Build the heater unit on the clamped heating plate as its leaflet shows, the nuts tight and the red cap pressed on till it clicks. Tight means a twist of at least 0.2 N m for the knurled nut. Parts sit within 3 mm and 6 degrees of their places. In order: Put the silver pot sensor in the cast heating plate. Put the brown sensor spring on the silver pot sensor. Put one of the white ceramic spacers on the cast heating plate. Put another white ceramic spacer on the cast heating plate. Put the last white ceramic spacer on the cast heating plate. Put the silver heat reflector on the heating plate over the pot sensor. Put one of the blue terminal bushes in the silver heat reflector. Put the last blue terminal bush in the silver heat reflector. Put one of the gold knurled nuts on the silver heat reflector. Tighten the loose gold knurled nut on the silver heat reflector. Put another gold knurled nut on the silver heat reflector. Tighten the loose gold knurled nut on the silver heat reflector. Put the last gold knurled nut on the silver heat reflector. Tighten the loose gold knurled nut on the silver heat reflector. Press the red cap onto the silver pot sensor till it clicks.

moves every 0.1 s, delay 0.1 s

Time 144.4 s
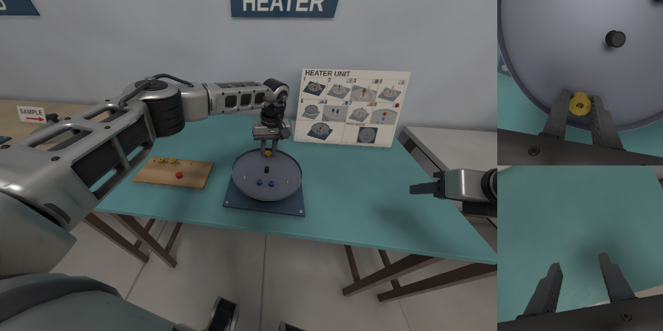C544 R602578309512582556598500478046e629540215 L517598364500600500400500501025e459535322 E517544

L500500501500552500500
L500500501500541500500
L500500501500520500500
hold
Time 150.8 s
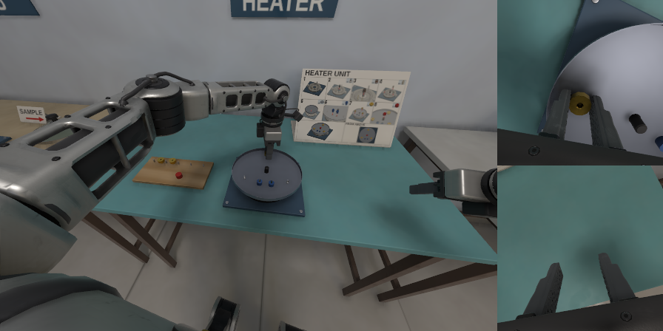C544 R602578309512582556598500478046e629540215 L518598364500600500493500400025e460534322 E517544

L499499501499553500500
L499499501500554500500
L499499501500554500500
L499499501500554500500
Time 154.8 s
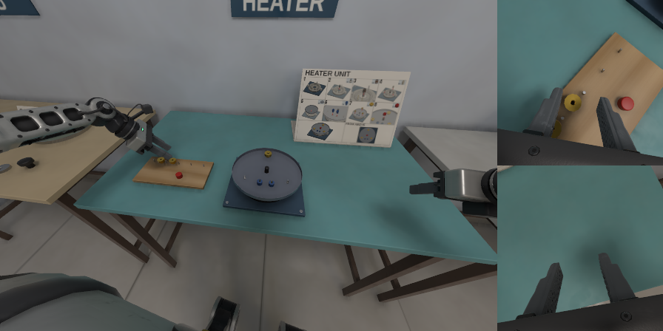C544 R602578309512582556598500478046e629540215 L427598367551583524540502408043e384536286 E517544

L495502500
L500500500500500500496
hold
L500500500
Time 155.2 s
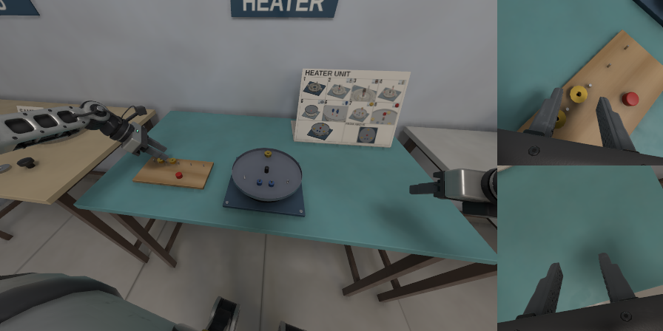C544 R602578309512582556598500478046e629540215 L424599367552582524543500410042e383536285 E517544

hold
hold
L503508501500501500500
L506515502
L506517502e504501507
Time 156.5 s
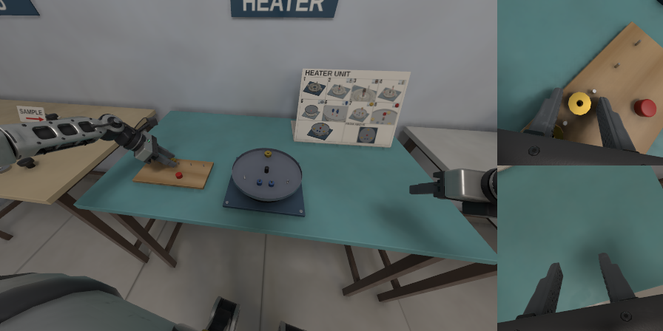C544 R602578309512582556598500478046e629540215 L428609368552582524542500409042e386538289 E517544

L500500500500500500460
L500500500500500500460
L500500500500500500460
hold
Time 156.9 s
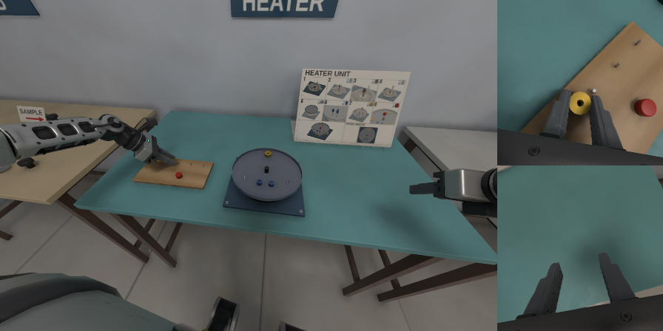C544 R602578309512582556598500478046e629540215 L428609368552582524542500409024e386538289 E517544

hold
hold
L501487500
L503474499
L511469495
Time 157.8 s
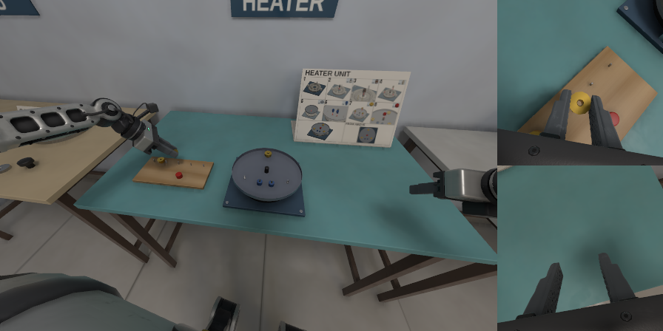C544 R602578309513582556598500478046e629540215 L437595365551582526544500410023e383534285 E517544

L547480479500496499500
L547483479500496499500
L548488479500496500500
L549491479500496500500e510497518
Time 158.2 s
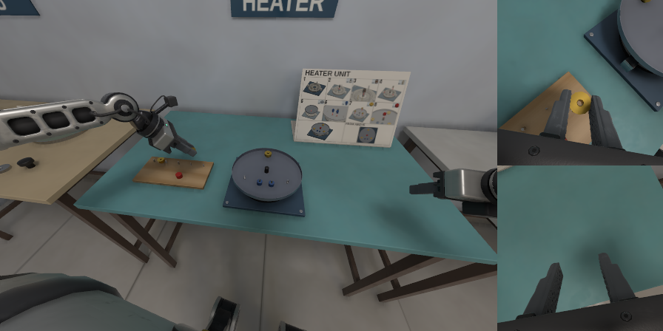C544 R602578309513582556598500478046e629540215 L455587357550582528549500413023e383533285 E517544

L550495478499496499500e514497521
L550499478499496499500e518498525
L549503478500496499500
L547504479500496500500
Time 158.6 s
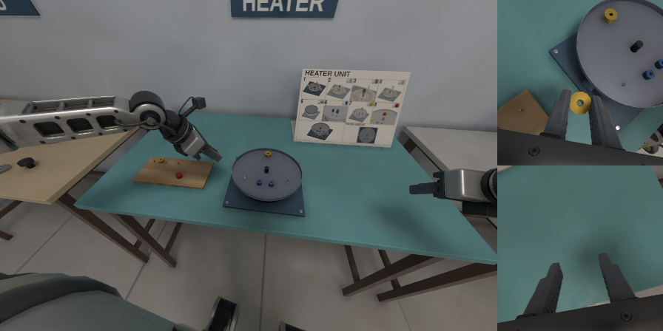C544 R602578309513582556598500478046e629541215 L479585346548582531554500416023e390533294 E517544

L543507480499496500500
L530512487
L515517493
L505513497
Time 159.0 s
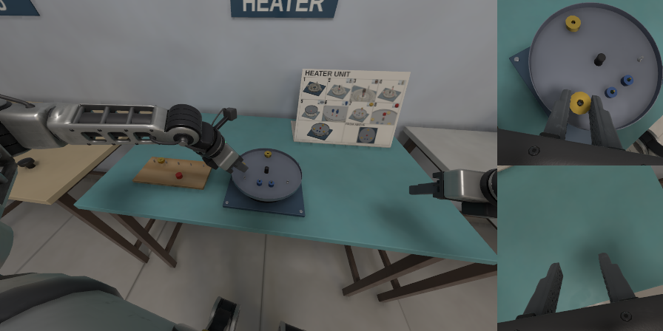C544 R602578309512582556598500478046e629541215 L497588339547582533558500419023e401535306 E517544

L501505499
hold
hold
hold
L500502501
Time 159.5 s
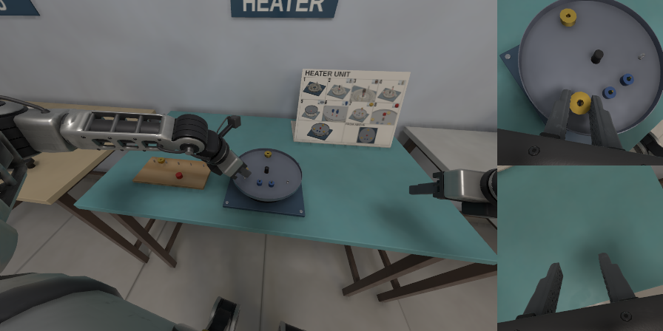C544 R602578309512582556598500478046e629541215 L498591338547582533558500419023e402537307 E517544

L499504502
L499506502
L500507501
L500507500
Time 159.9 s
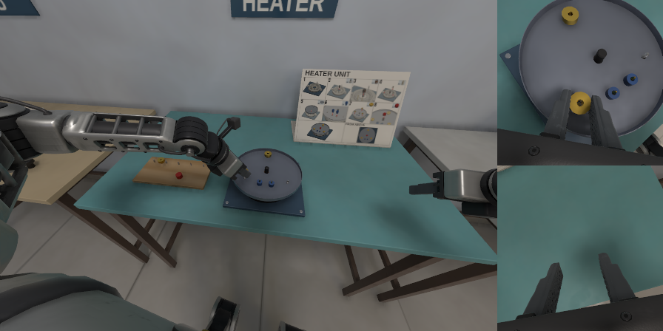C544 R602578309513582556598500478046e629541215 L498593339547582533558500419023e402537307 E517544

L500507500e501500501
L500506500501499500500e501500501
L500505500
L500503500500500500500
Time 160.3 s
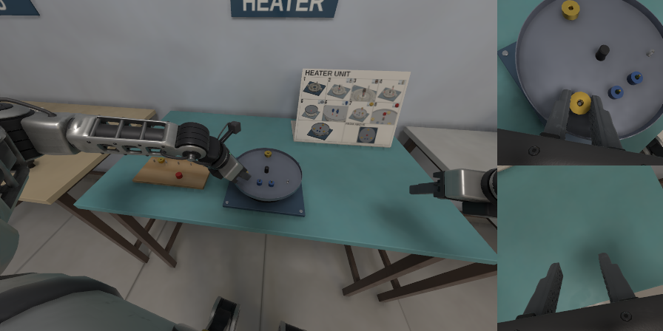C544 R602578309513582556598500478046e629540215 L498596339547582534559500419023e402538307 E517544

hold
hold
L499501501500500500515
L499501501500500500511
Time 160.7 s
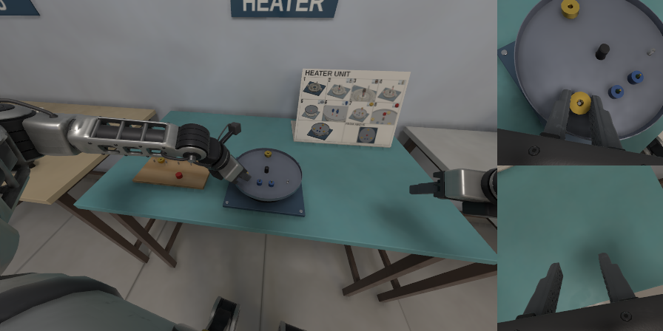C544 R602578309513582556598500478046e629540215 L498596339547582534559500419023e402538307 E517544

L500501500
hold
L500501500496500505500
L500502500490500514500
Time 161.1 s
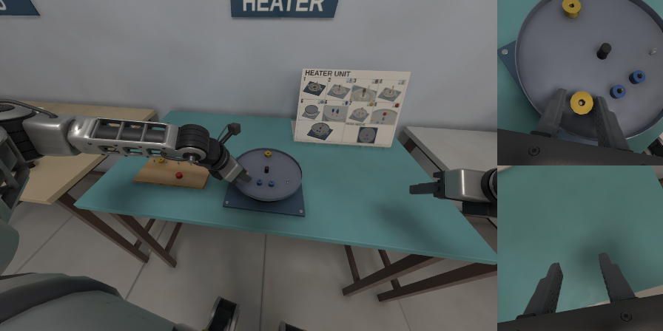C544 R602578309512582556598500478046e629540215 L498597339546582534559500419034e402538307 E517544

L500502499483492518500
L499502498478478517500
L498501499477466516500e540491520
L498502499479458517500
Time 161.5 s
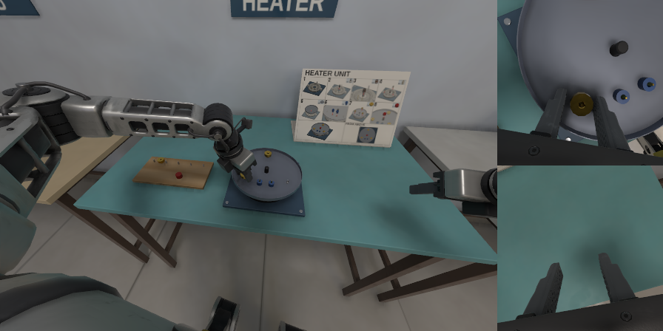C544 R602578309513582556598500478046e629540215 L497598338519597515575495434034e414535315 E517544

L499501499484455514500
L500500499492454506500
L500500499498454501500
L500501500500454500500e500499500
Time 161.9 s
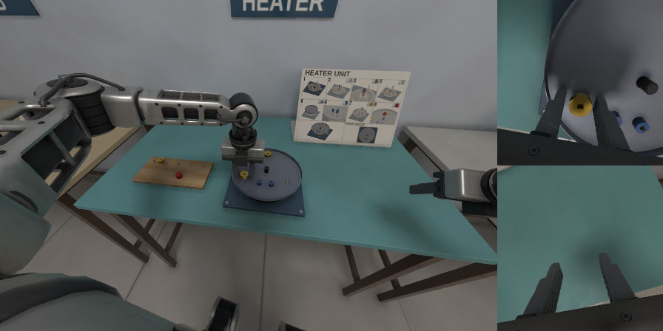C544 R602578309513582556598500478046e629540215 L497598338500600501600500497034e427533320 E517544

L500500500500458500500
L500500500500465500500
L500501500500477500479
L500500501500490500500
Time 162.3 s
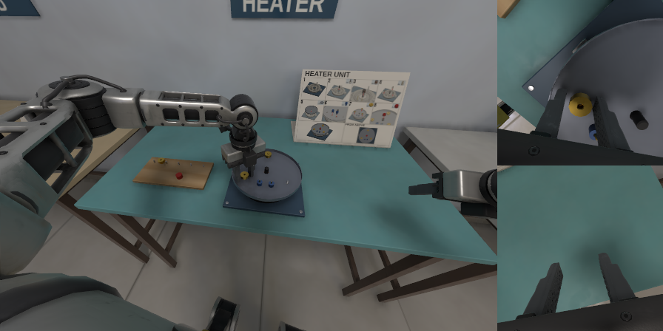C544 R602579309512582556598500478046e629541215 L497599338500600500586500551034e428534320 E517544

hold
L500500500
L500500500500512500500
L500500500500534500500
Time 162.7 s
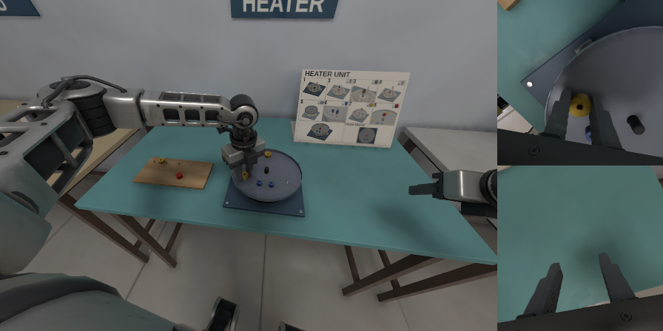C544 R602579309512582556598500478046e629541215 L497599338500600500584500554023e428534320 E517544

L500500500500549500500
L500500500500554500500
L500500500500554500500e501495501
L499500500500554500500
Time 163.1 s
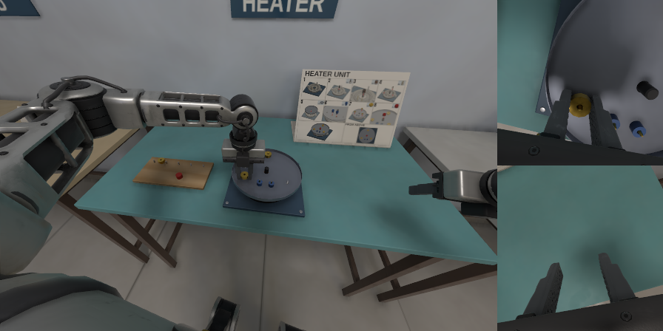C544 R602579309512582556598500478046e629541215 L497599338500600500600500495023e428534320 E517544

L499500500500555500500
L499499500500555501500
L499499500501554501500
L499499500500554500500
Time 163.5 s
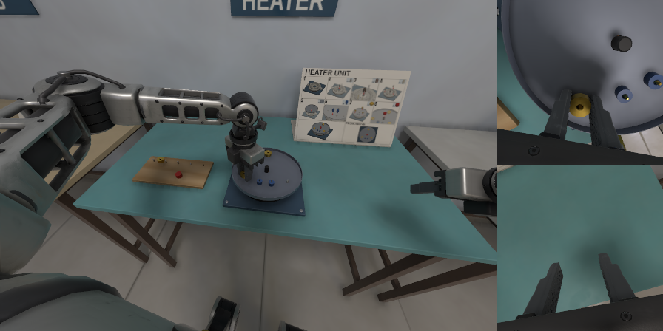C544 R602577309513582556598500478046e629540215 L497597338500600500565500424023e428532320 E517544

L499499500500554501500
L499499500501554501500e500496500
L499499501501555500500
L499499501500555500500
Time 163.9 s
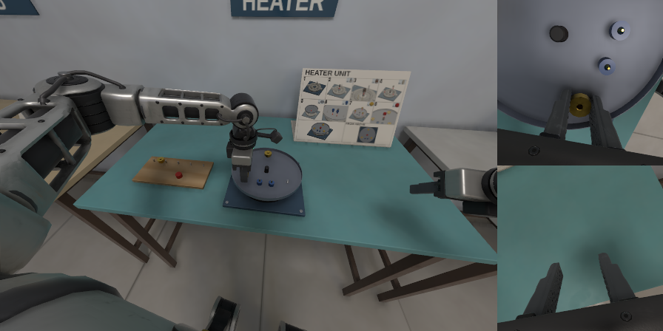C544 R602578309512582556598500478046e629541215 L497598338500600500480500402023e428533320 E517544

L499499501501554501500
L499499501501554500500
L499499501500555500500
L499499501501554501500
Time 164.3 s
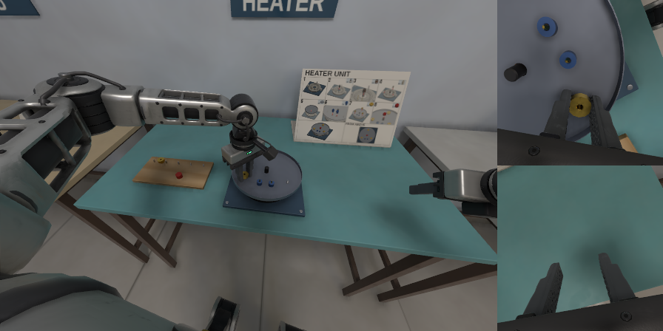C544 R602578309512582556598500478046e629541215 L497598338500600500415500448023e428533320 E517544

L499499502501554500500e500496501
L499499502500554500500
L499499502501554501500
L500499502501555500500
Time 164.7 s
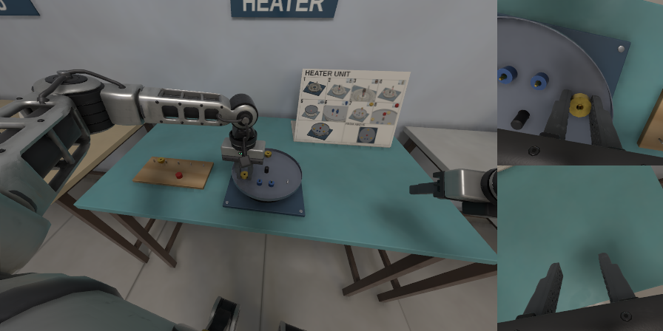C544 R602578309512582556598500478046e629540215 L497598338500600500403500526023e428532320 E517544

L500499501501555500500
L500499501501554501500
L500499501501542501500
L500499501501521500500
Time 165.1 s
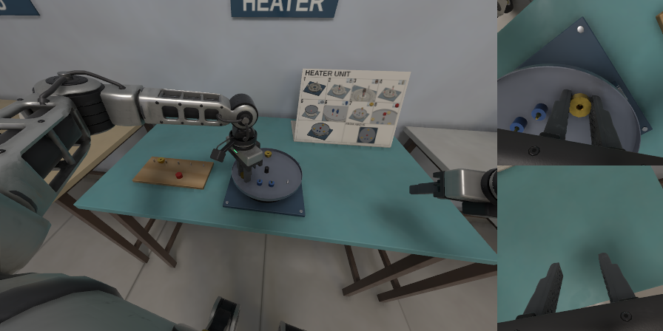C544 R602578309513582556598500478046e629540215 L497598338500600500451500587023e428532320 E517544

hold
hold
L500499501501500500515
L500499501501500500511
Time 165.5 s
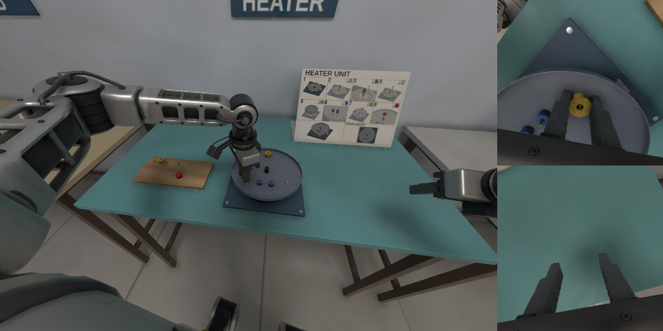C544 R602578309513582556598500478046e629540215 L497598338500600500460500592023e428532320 E517544

hold
hold
L500500500500496500500
L500500500500478500500e501498501
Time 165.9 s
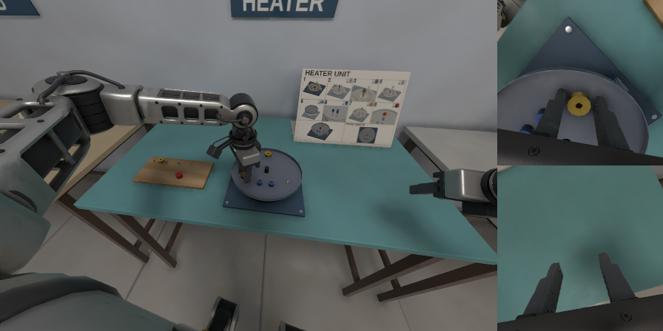C544 R602578309512582556598500478046e629540215 L497598338500600501459499591034e428532320 E517544

L500500500500459500500
L500501499499450500500
L500501499499448499500
L500500500500447499500e499499500
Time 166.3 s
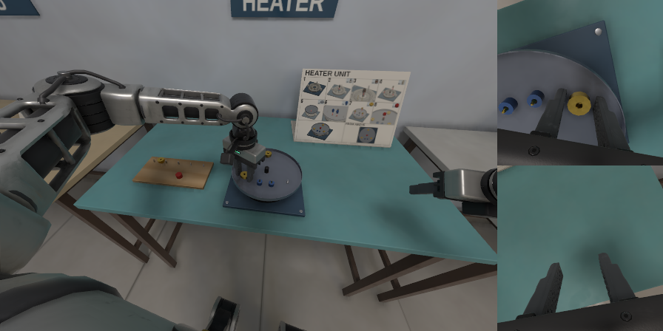C544 R602578309512582556598500478046e629540215 L497598338500600500415500552034e428532320 E517544

L500499500500447500500
L500500500500448500500
L500501500500448500500
L500500500500447500500
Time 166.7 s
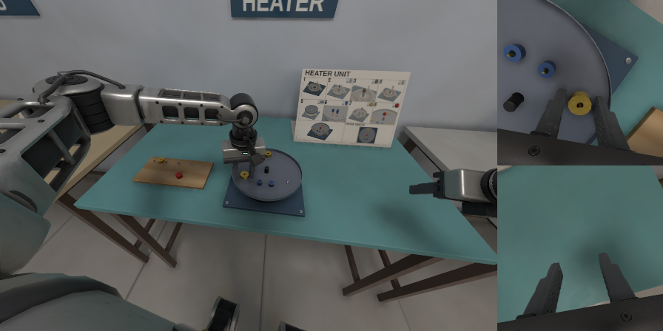C544 R602578309512582556598500478046e629540215 L497598338500600501401500486034e428532320 E517544

L500499500500447499500e499498500
L500500500500448499500
L500500500500448500500
L500500500500448500500
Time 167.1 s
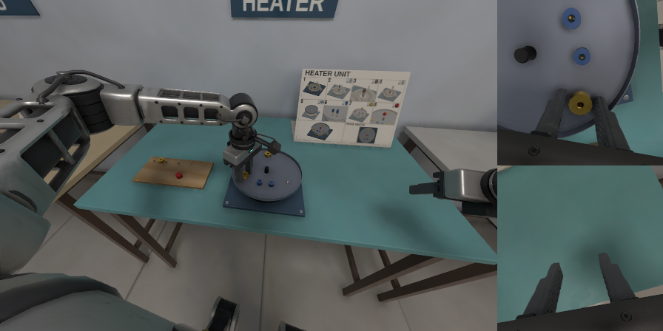C544 R602578309512582556598500478046e629540215 L497598338500600500448501415034e428532320 E517544

L501500500500448500500
L500500500500447499500
L500500500500447499500e499498500
L500500500500448500500
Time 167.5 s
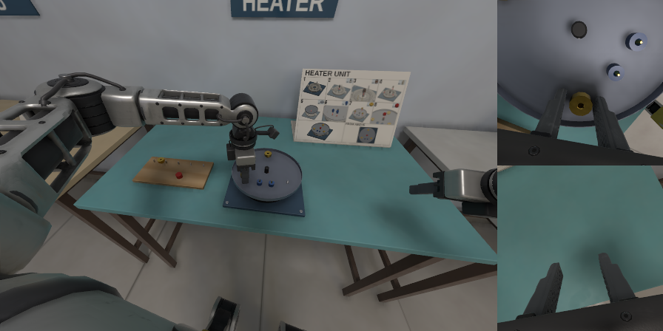C544 R602578309512582556598500478046e629540215 L497598338500600500524500403034e428533320 E517544

L500500500500448500500
L500500500500447500500
L500500500500447500500
L500500500500448500500
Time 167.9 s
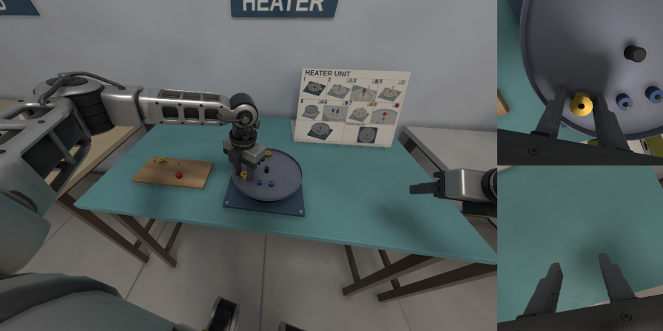C544 R602578309513582556598500478046e629540215 L497598338500600500585500448034e428533320 E517544

L500500500500448500500
L500500500500448500500e499497500
L500500500500447500500
L500500500500447500500
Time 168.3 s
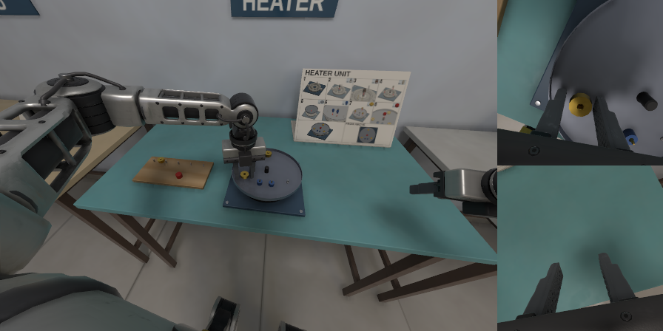C544 R602578309513582556598500478046e629540215 L497598338500600500597500523034e428533320 E517544

L500500500500448499500
L500500500500448499500
L500500500500451500500
L500500500500469500500
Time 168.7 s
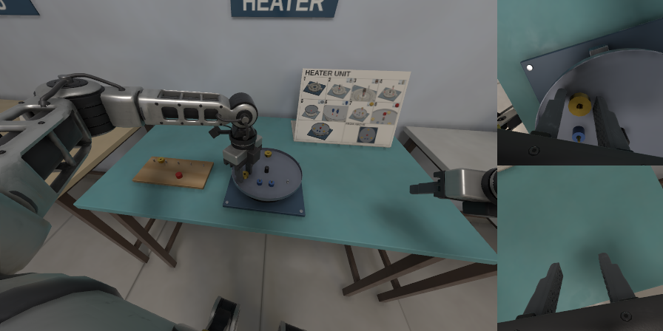C544 R602578309513582556598500478046e629540215 L497598338500600501553499585034e427533320 E517544

L500500500500489500500
hold
L500500500500500500479
hold
